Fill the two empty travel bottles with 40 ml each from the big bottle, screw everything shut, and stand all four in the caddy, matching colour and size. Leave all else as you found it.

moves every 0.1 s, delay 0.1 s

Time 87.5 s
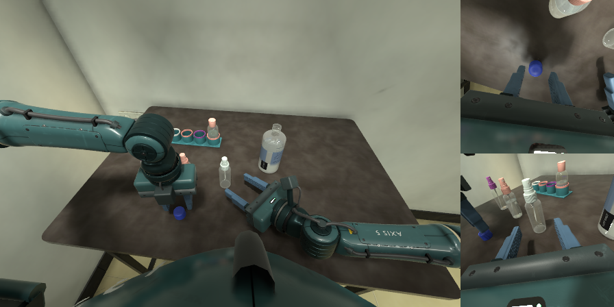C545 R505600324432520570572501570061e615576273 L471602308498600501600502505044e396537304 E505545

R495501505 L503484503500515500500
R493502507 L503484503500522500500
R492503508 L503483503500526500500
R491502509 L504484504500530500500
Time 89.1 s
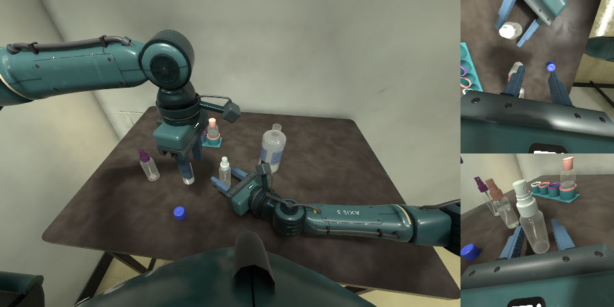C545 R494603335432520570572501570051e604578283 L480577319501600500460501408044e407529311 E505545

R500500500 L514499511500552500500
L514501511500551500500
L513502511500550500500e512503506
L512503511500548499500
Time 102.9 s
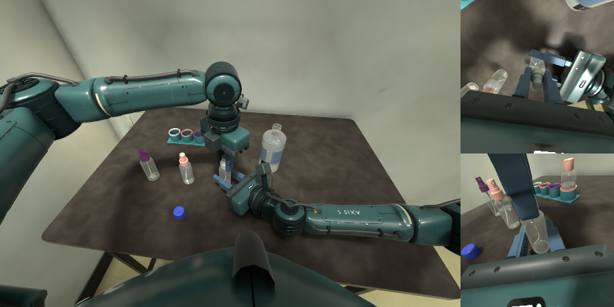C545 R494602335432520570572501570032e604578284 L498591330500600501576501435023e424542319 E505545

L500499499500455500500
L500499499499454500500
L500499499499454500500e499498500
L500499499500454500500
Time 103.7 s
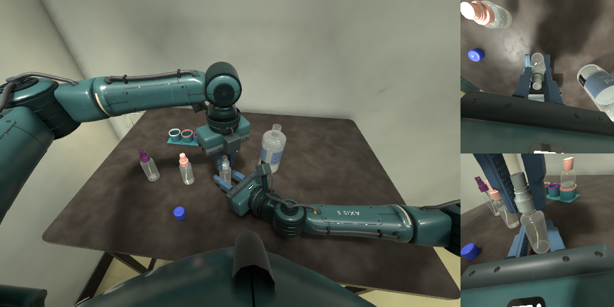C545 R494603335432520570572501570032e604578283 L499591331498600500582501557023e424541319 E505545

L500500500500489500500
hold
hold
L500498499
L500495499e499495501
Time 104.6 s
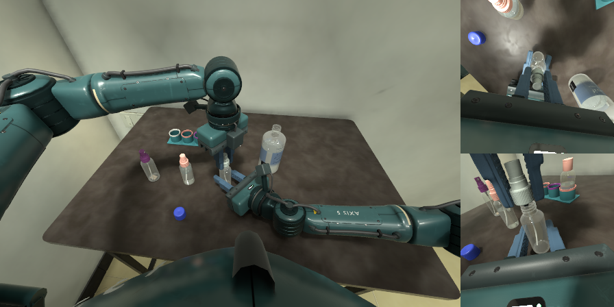C545 R494603335432520570572501570032e604579283 L499588331498600500571501570023e424540319 E505545

L500484500
L500485499
L500486499
L500488500
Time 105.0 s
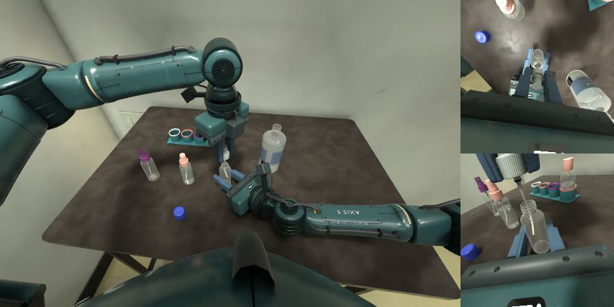C545 R494602335432520570572501570032e604578284 L499581331498600500571501570023e424536319 E505545

L500490500
L500492500
hold
hold
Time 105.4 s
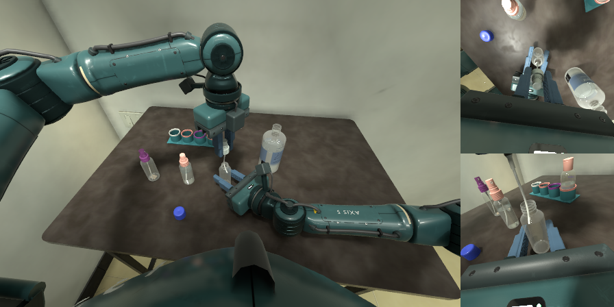C545 R494602335432520570572501570032e604578284 L499577331498600500571501570023e425534318 E505545

L500500500
hold
hold
L499498501
L499496503
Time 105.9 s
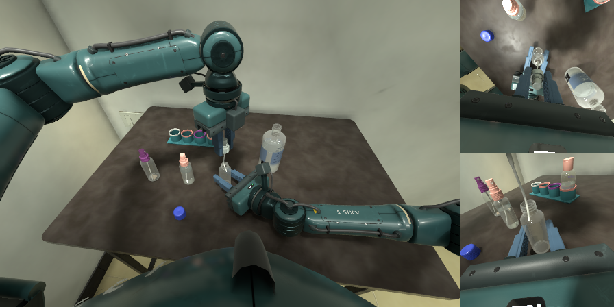C545 R494602335432520570572501570032e604578284 L499576331498600500571501570023e425534318 E505545

L498493504
L499490503
L499489503
L499488502
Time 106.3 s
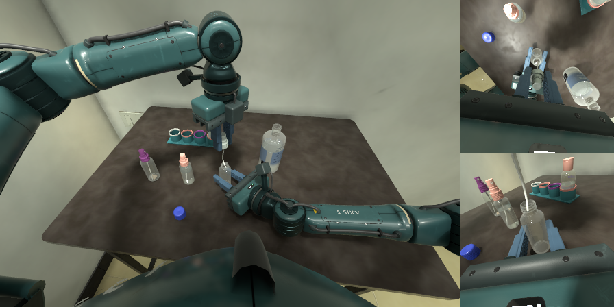C545 R494602335432520570572501570032e604578284 L499573333498600500571501570023e425532318 E505545

L499488501
L499489501
L500491500
L500493500
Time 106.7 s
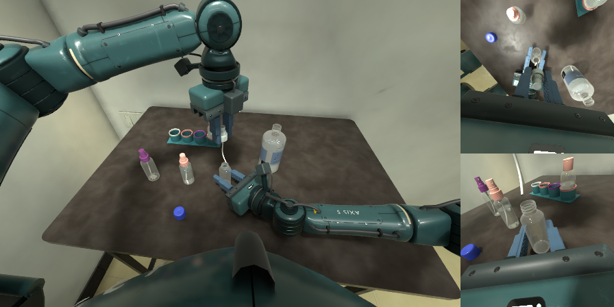C545 R494602335432520570572501570032e604578284 L498568333498600500571501570023e425530318 E505545

L500496500
hold
hold
hold
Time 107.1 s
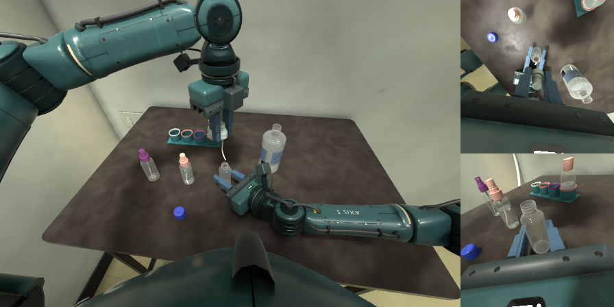C545 R494602335432520570572501570032e604578284 L498567333498600500571501570023e425529318 E505545

R500500500500500500519
hold
hold
hold
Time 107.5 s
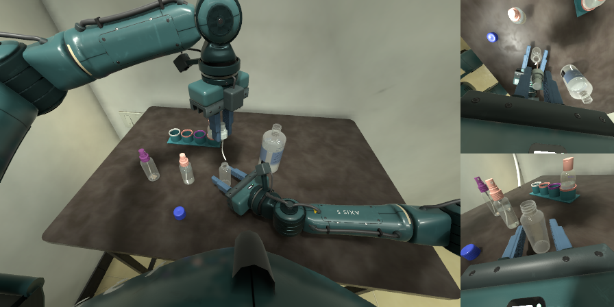C545 R494602335432520570572501570050e604578284 L498567333498600500571501570023e425529318 E505545

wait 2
R504499496 L497499497500501500500
R508499492 L493498494
R512498488 L491497492500502500500e489495496
R515498487 L490498491500502500500e488492495
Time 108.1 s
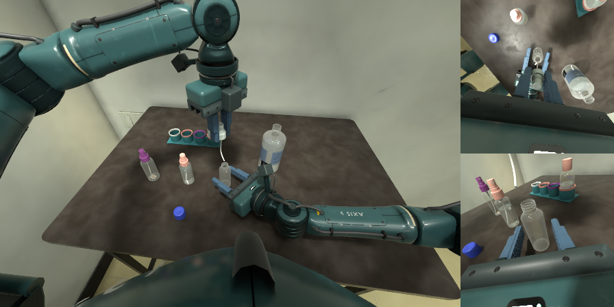C545 R495602334432520570572501570051e606578282 L497567332498600500572501569023e424529318 E505545

R518496485 L489499490500503500500e485489493
R519495484 L488500489499503500500
R522494484500502500500 L486499489499503500500
R525492485501503500500 L485500488500503500500
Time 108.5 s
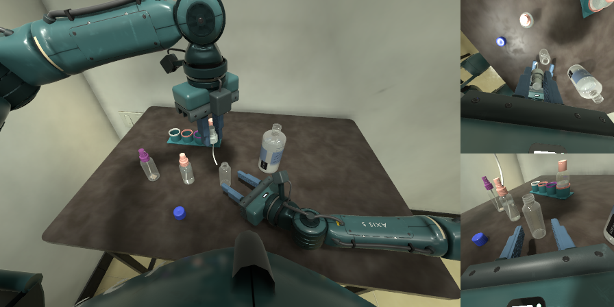C545 R502600328432520570572501570051e613576276 L492566328498600500575501567023e418526315 E505545

R528490487501504500500 L484501487500504500500
R529488489501504501539 L484503487500504500500
R530487493501504501500 L483506488499503500500
R530486497500505501500 L482508488499503500500
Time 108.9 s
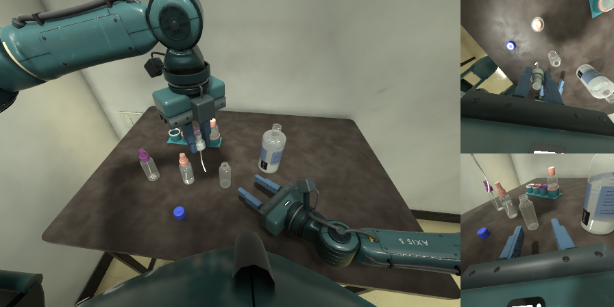C545 R514596322435520574575501566052e622572266 L486566323499600500578501563023e411527312 E505545

R530487503500505500500 L483511489500504500500
R530489508501504500500 L484513491500504500500
R528490513501504501500 L487515493500504501500
R524491516501504501500 L490516495500503501500
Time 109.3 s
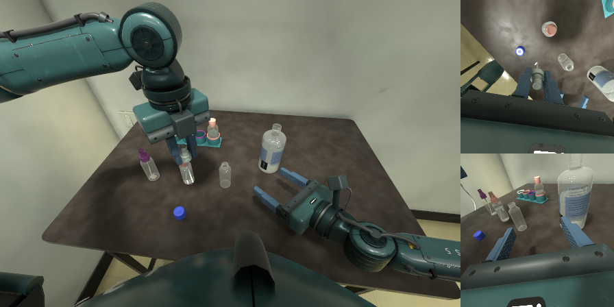C545 R526591322440519578579501561088e629564256 L479571318499600500581501559023e404530309 E505545

R520491518501504500500 L493517497500503500500
R518493519500504500500 L493518499500503500500
R514494519500503500500 L495516500500503500500
R509495519500503500500 L498514500500502500500
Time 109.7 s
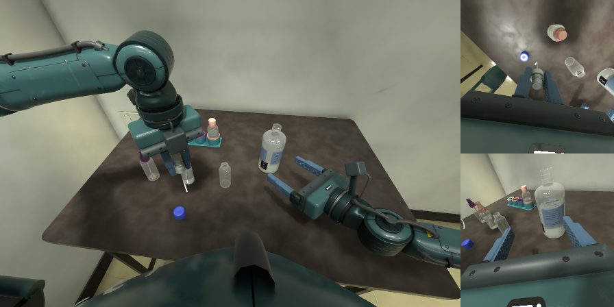C545 R535588329444518581583501556090e631559253 L475578317498600500584501555023e400534307 E505545

R504496517 L500512500500502500500
R500497514501502501500 L500510500
R500499508 L500506500
hold
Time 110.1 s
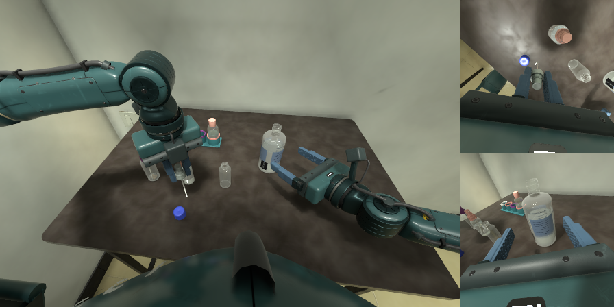C545 R538586337447517583584501554090e631559255 L474583317498600500585501552023e399537307 E505545

R500500500
hold
R499500501
R497501504
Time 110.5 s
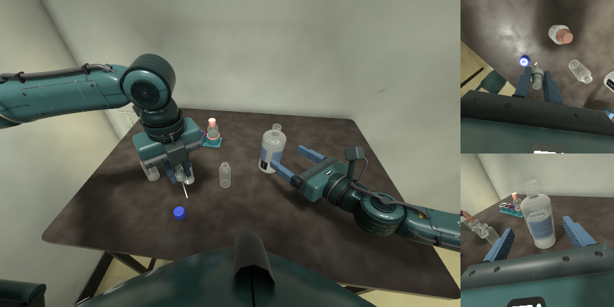C545 R538586337447517583585501553090e631559256 L474584317498600500585501552023e399537307 E505545

R495501509
R494500513
R492499516
R490500518e492500520
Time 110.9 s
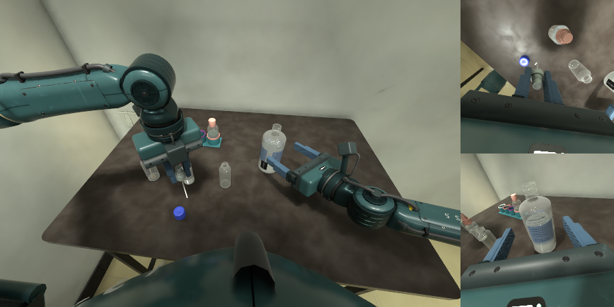C545 R536586341447517583585501553090e629561259 L474584317498600500585501552023e399537307 E505545

R489501518
R489501518
R490501517
R492500515
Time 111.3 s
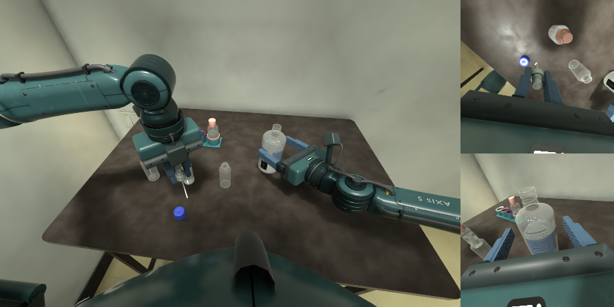C545 R531586349447517583585501553090e625562267 L474584317498600500585501552023e399537307 E505545

R493499512
R496500507
hold
R500500500
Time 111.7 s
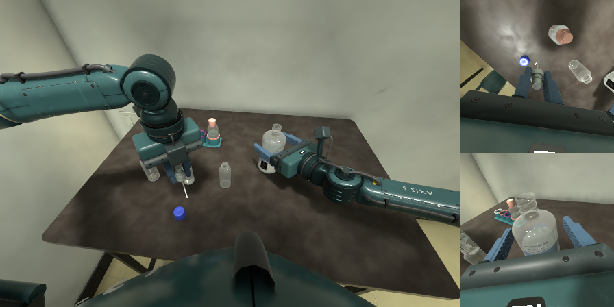C545 R529586353447517583585501553090e622562272 L474584317498600500585501552023e399537307 E505545

R500499499500500500460
R500499500500500500460
R500500500500500500460
R500500500500500500460
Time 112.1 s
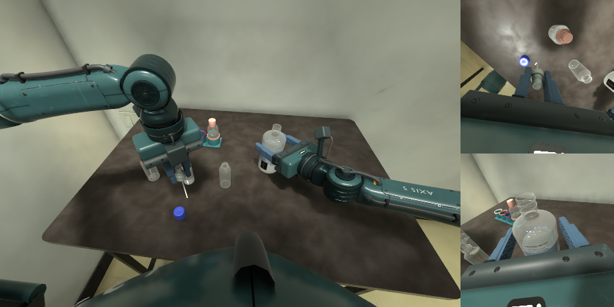C545 R529586353447517583585501553073e622562272 L474584317498600500585501552023e399537307 E505545

R500500500500500500460
R500500500500500500490
R500500500500500500490
R500500500500500500490
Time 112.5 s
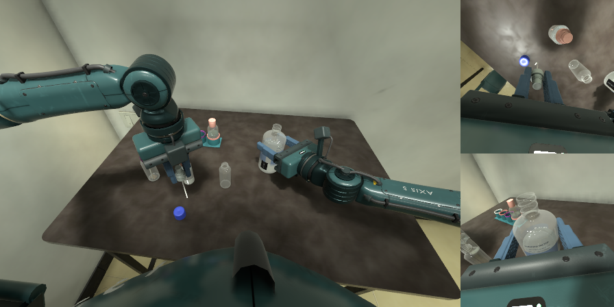C545 R529586353447517583585501553064e622562272 L474584317498600500585501552023e399537307 E505545

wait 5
R501499500
R500497500
R500495500500500499500
R500494501501500498500
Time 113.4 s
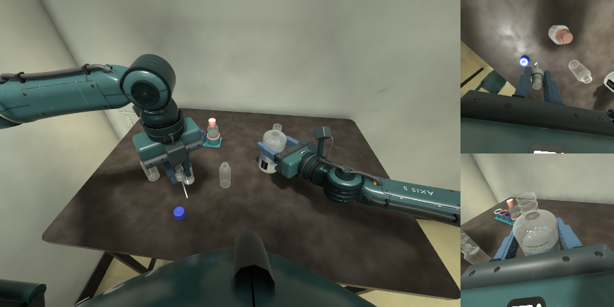C545 R529586353447517583585501553064e622562272 L474584317498600500585501552023e399537307 E505545

R500494501502499497500
R500494500502499497500
R500493499502499497500
R499493500503499496500
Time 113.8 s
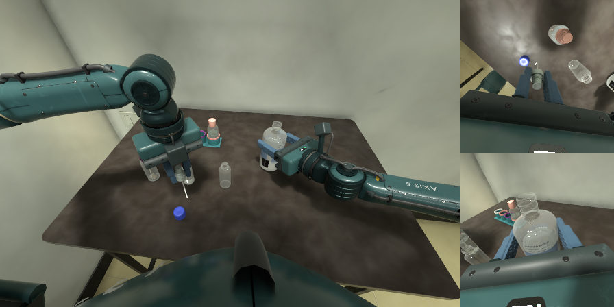C545 R529584353447517583584497554064e623560273 L474584317498600500585501552023e399537307 E505545

R498493500504499495500
R497495499504499494500
R497496499504499494500
R497495500504499494500
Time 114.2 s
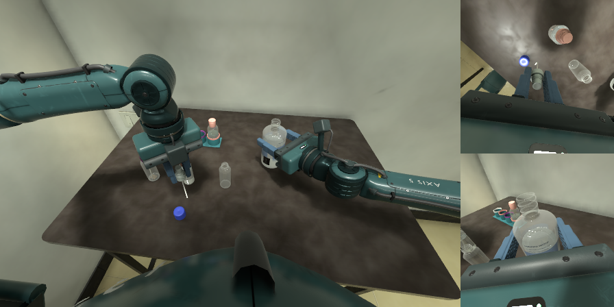C545 R528582353447517583583489555064e623558273 L474584317498600500585501552023e399537306 E505545

R496495500505498494500
R494495499505498493500
R493497499505498492500
R493497499506498492500
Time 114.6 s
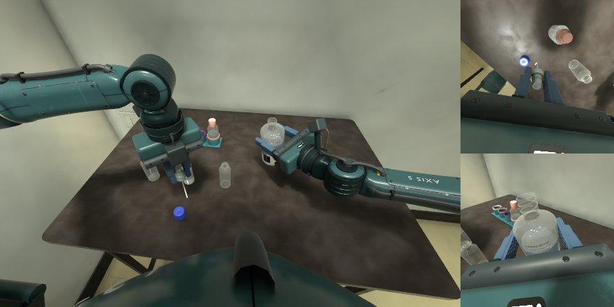C545 R526580353447516583580477555064e622556275 L474584317498600500585501552023e399537307 E505545

R494498499506498492500
R493498499506499492500
R491499498506498492500
R490500497507498491500
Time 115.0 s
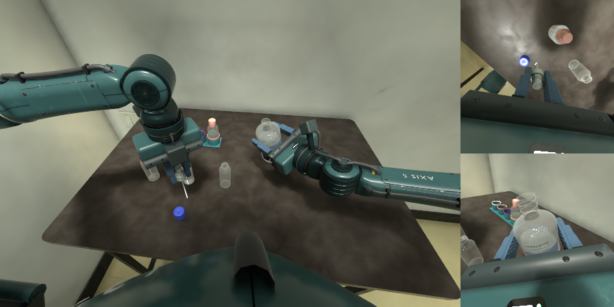C545 R523579352447516583575463555064e620555278 L474584317498600500585501552023e399537307 E505545

R490501497507498491500
R489501497507498491500
R490502498507498491500
R489503498507498491500
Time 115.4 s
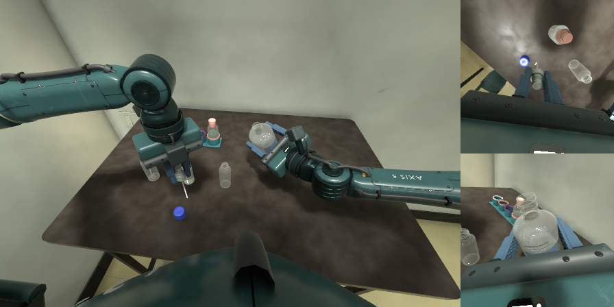C545 R519580351447515583568449553064e618555281 L474584317498600500585501552023e399537307 E505545

R489504498507498491500
R489504497507498492500
R491503497507498492500
R491505497507498492500
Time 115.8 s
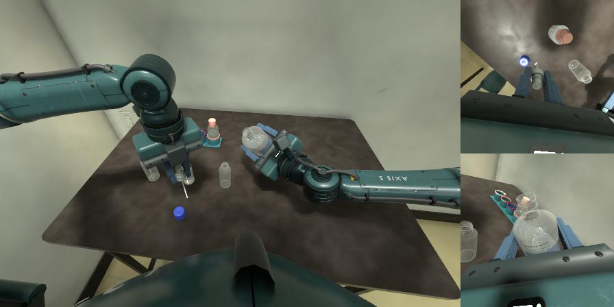C545 R514582350446513583559436549064e614555285 L474584317498600500585501552023e399537307 E505545

R491505497507498492500
R491505497507498492500
R493504497507498492500
R493504497507498492500
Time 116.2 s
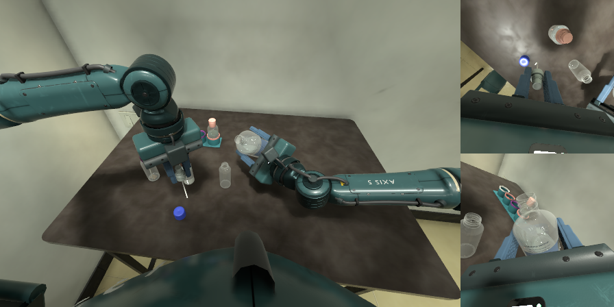C545 R510584349445511583550425543064e612556288 L474584317498600500585501552023e399537306 E505545

R493504497506499493500
R494504498506499494500
R494504498506498494500
R495504497505498494500
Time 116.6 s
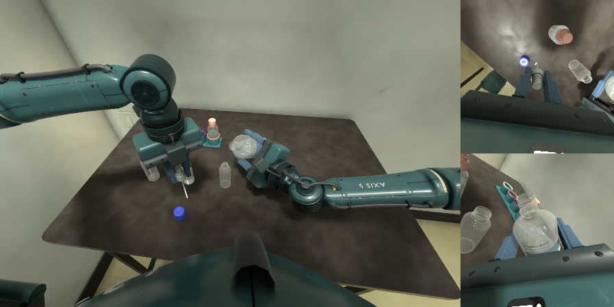C545 R507586348444509583541417537064e609557290 L474584317498600500585501552023e399537307 E505545

R495504497505499494500
R496503498505499495500
R496503499504499496500
R498503499504499496500
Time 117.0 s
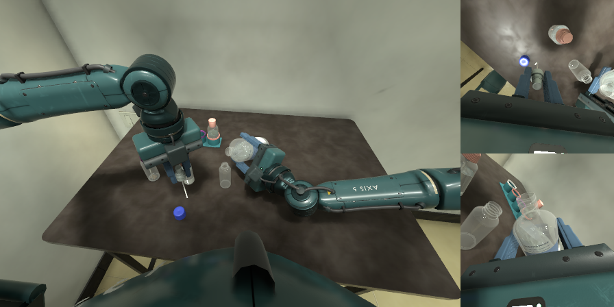C545 R505588347443508582534411531064e607558291 L474584317498600500585501552023e399537307 E505545

R499502499504499496500
R499502499503499497500
R499502499502500498500
hold
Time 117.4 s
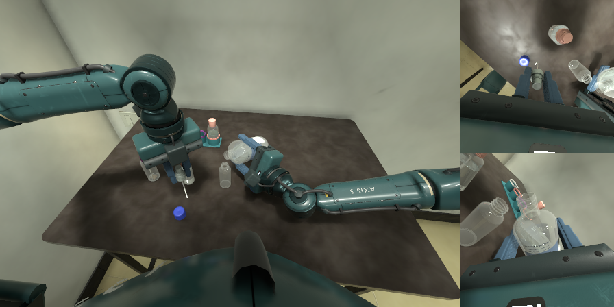C545 R505590346442506581529408528064e607558292 L474584317498600500585501552023e399537307 E505545

R500500500501500499500
hold
hold
hold
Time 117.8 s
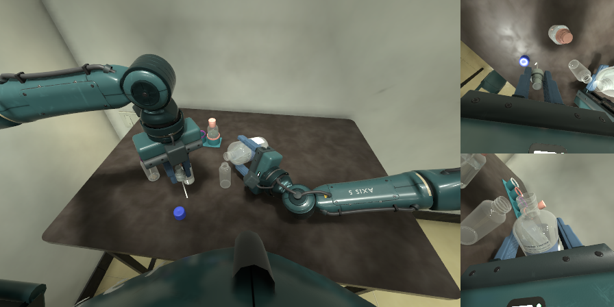C545 R504590346443506582527408527064e606559292 L474584317498600500585501552023e399537307 E505545

R500499499501500499500
R500499499502500499500
R500500499502500498500
R500500500502500498500
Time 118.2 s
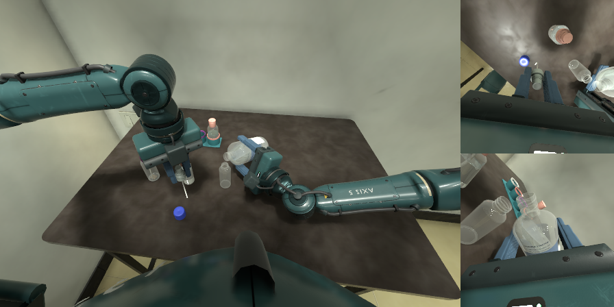C545 R504590346442506582527407526064e606559292 L474584317498600500585501552023e399537307 E505545

R500500500502500498500
R500500501503500498500
R500500500503500497500e498496503
hold
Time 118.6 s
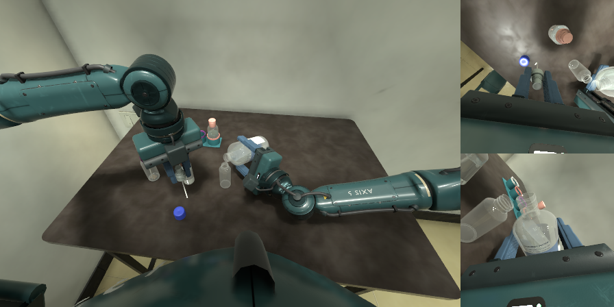C545 R504591346443505582524406523064e606559292 L474584317498600500585501552023e399537307 E505545

R500499500502500498500
hold
R501499500501500499500
R500499500501500499500
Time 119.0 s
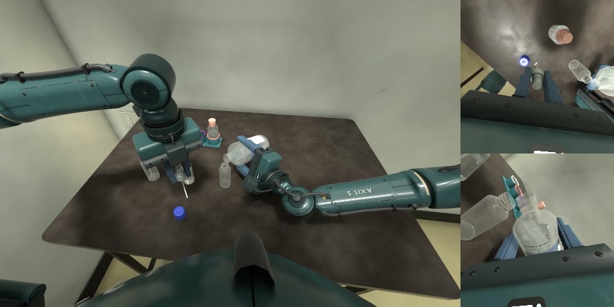C545 R504591346443505582522405521064e605558293 L474584317498600500585501552023e399537307 E505545

hold
hold
hold
hold
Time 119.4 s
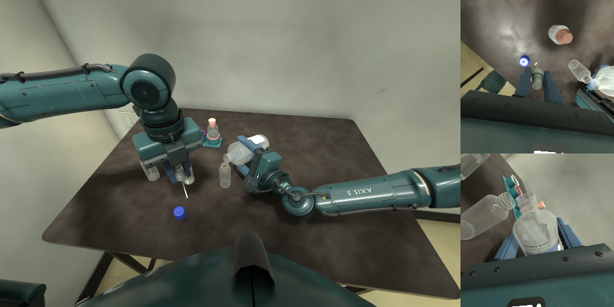C545 R504591346443505582521404520064e605558293 L474584317498600500585501552023e399537307 E505545

hold
hold
hold
hold
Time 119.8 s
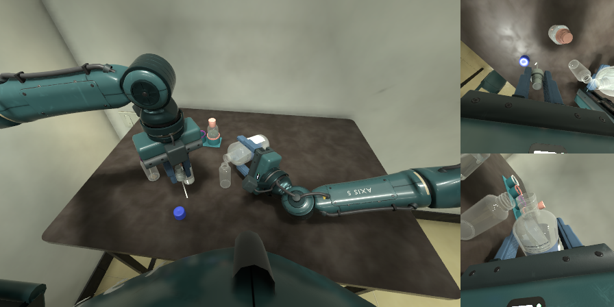C545 R504591346443505582521404520064e605558293 L474584317498600500585501552023e399537307 E505545

R501499500
R501499500501500499500
hold
R500498500501500499500
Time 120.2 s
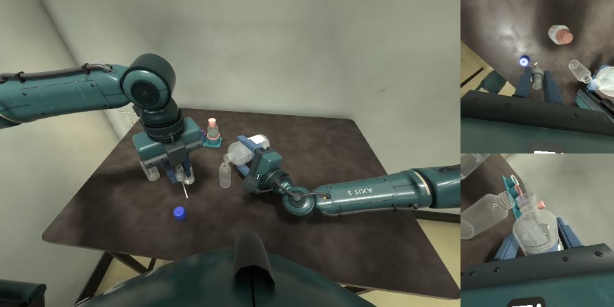C545 R505590346443505582521404520064e606557293 L474584317498600500585501552023e399537307 E505545

R500498500502500499500
R500498500
R501499501501500499500
hold
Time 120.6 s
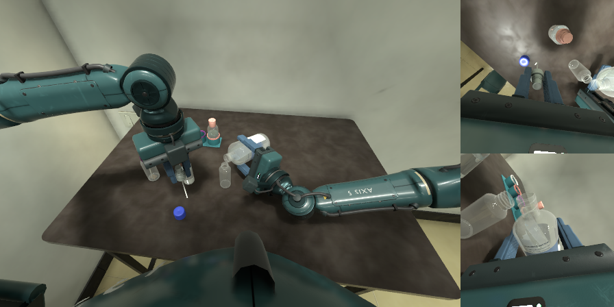C545 R505590346443504582520404518064e606557293 L474584317498600500585501552023e399537307 E505545

R500499501501500499500
hold
hold
hold
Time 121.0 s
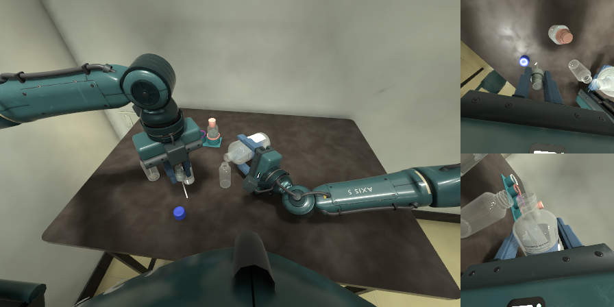C545 R505590347443504582519403518064e605557293 L474584317498600500585501552023e399537307 E505545

hold
hold
hold
hold
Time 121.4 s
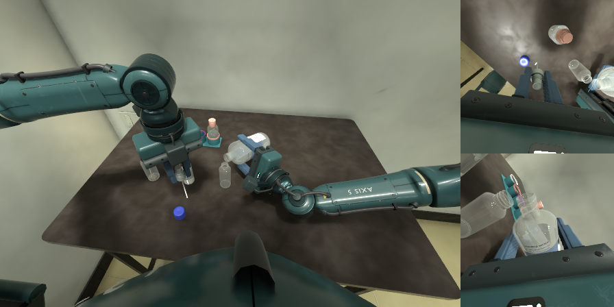C545 R505590347443504582519403518064e606557293 L474584317498600500585501552023e399537307 E505545

hold
hold
hold
R500499499501500499500
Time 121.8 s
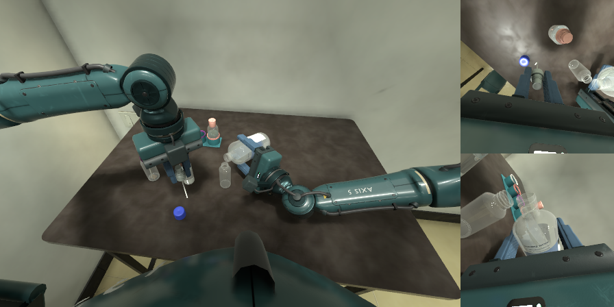C545 R505590347443504582519403518064e606557293 L474584317498600500585501552023e399537307 E505545

hold
R501499499501500499500
R501499499501500499500
hold
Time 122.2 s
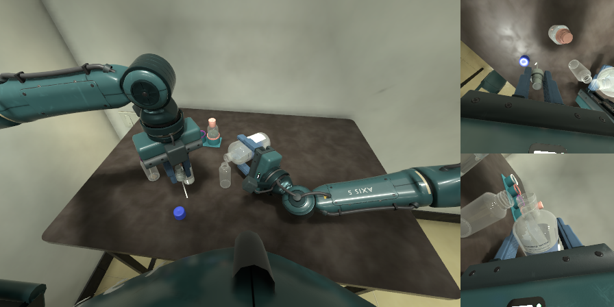C545 R505590346443504582518403517064e606557293 L474584317498600500585501552023e399537307 E505545

hold
hold
hold
hold
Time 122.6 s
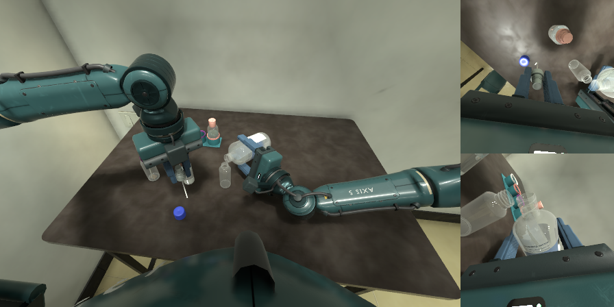C545 R505590346443504582518403517064e606557293 L474584317498600500585501552023e399537307 E505545

hold
hold
hold
hold
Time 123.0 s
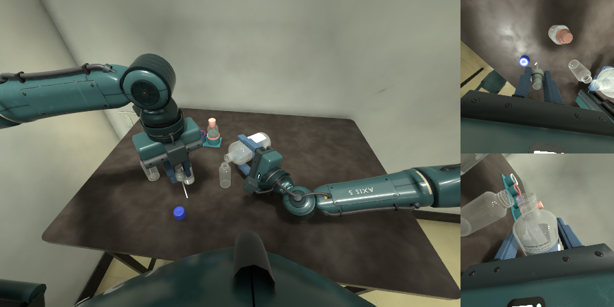C545 R505590346443504582518403517064e606557293 L474584317498600500585501552023e399537307 E505545

R499499500501500499500
hold
R499499500501500499500
R499499500501500499500
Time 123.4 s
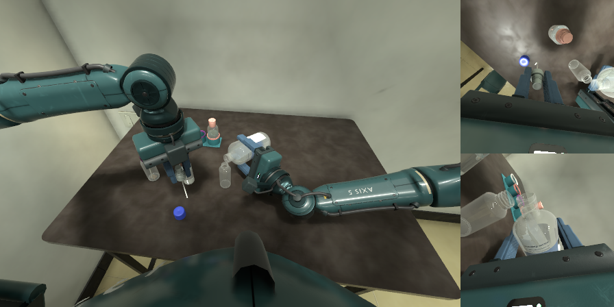C545 R505590346443504582517403516064e605557293 L474584317498600500585501552023e399537307 E505545

hold
hold
hold
hold
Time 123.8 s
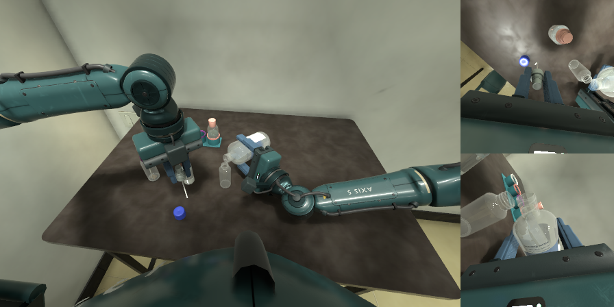C545 R505590346443504582516403516064e605557293 L474584317498600500585501552023e399537307 E505545

hold
hold
hold
R501499501
